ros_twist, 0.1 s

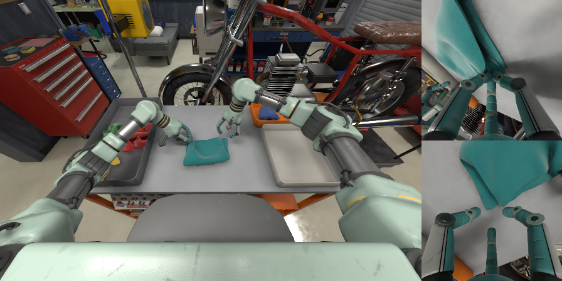R 572 -82 956, -1 16 -99, 77 63 10, 46, tips 0 -31 147, 27 16 147, -26 15 147. L 548 113 920, 0 -59 -81, -1 81 -59, 0, tips 0 8 149, 4 -5 149, -7 -5 148. Base. Head 0 52. Camera 103 1 1488, 61 0 -79, 0 -100 0

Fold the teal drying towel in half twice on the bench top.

right_twist: {linear: {x: -0.021, y: 0.028, z: -0.015}, angular: {x: -0.07, y: -0.11, z: 0.67}}
right_gripper: {position: 0.045}
right_thumb: {thumb_x: 0.000, thumb_y: 0.000, thumb_z: 0.000}
right_index: {index_x: 0.000, index_y: 0.000, index_z: 0.000}
right_middle: {middle_x: 0.000, middle_y: 0.000, middle_z: 0.000}
left_twist: {linear: {x: 0.000, y: 0.000, z: 0.000}, angular: {x: 0.00, y: 0.00, z: 0.00}}
left_gripper: {position: 0.014}
left_thumb: {thumb_x: 0.000, thumb_y: 0.000, thumb_z: 0.000}
left_index: {index_x: 0.000, index_y: 0.000, index_z: 0.000}
left_middle: {middle_x: 0.000, middle_y: 0.000, middle_z: 0.000}
cmd_vel: {linear: {x: 0.000, y: 0.000}, angular: {z: 0.00}}
head: {pan: 0.00, tilt: 0.00}
